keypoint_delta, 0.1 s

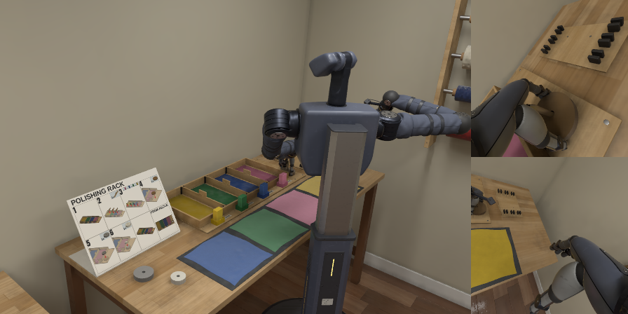R 713 652 2003, 0 100 0, -6 0 100, 96, tips 15 -12 123, 21 106 124, 4 106 125, -13 107 122, -28 104 102. L 336 984 2236, 1 100 1, 38 0 -92, 85, tips 15 3 125, 23 -98 127, 6 -95 126, -10 -43 56, -22 -42 50. Base. Camera 1009, 1 38 93, 100 -4 0

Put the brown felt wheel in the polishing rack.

R500500500t500500500 L500501500494500514506500487t501476501i500505501m500513499r500500500l500500500 B500500500
